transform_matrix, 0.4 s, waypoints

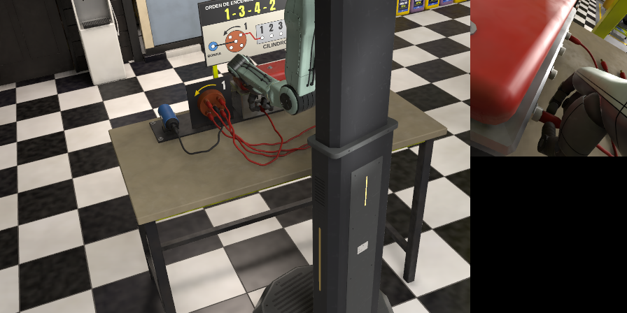R 489 -113 52, 19 8 -98, -31 -94 -14, 3, tips 21 40 128, 25 71 131, 8 54 76, -14 51 68. Base. Camera -1036 964 1074, 71 -43 -55, -57 -82 -9
matrix: 0.932 -0.308 0.191 0.489 -0.328 -0.941 0.081 -0.113 0.154 -0.138 -0.978 0.052; gripper: 0.003; thumb: 0.021 0.040 0.128; index: 0.025 0.071 0.131; middle: 0.008 0.054 0.076; ring: -0.014 0.051 0.068
base: 0.000 0.000 0.000

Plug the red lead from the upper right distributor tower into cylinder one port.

matrix: 0.932 -0.310 0.190 0.487 -0.329 -0.941 0.081 -0.113 0.153 -0.138 -0.978 0.051; gripper: 0.007; thumb: 0.021 0.036 0.128; index: 0.026 0.075 0.131; middle: 0.008 0.053 0.077
